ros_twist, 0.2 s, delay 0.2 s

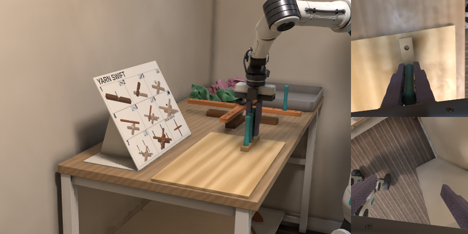R 386 -421 385, 0 0 -100, 0 -100 0, 128. L 275 431 51, 0 0 -100, -80 -59 0, 16. Base. Camera -950 1469 512, 83 -49 -25, -51 -86 2

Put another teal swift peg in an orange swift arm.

right_twist: {linear: {x: 0.000, y: 0.000, z: 0.000}, angular: {x: 0.00, y: 0.00, z: 0.00}}
right_gripper: {position: 0.128}
left_twist: {linear: {x: -0.004, y: 0.002, z: 0.119}, angular: {x: 0.00, y: 0.00, z: 0.00}}
left_gripper: {position: 0.008}
cmd_vel: {linear: {x: 0.000, y: 0.000}, angular: {z: 0.00}}
